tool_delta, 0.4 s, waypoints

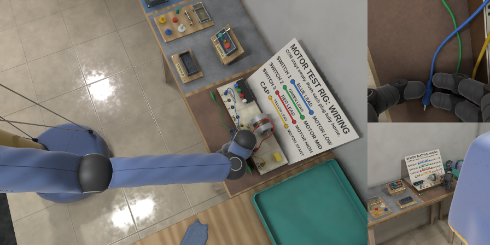R 199 1078 182, 0 100 0, 99 0 16, 8, tips 0 -16 159, 15 14 160, -15 14 160. Base. Camera 1081, 0 96 29, 100 0 0

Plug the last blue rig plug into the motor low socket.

R500499499500500500497t500500500i500492500m500498500 B500500500
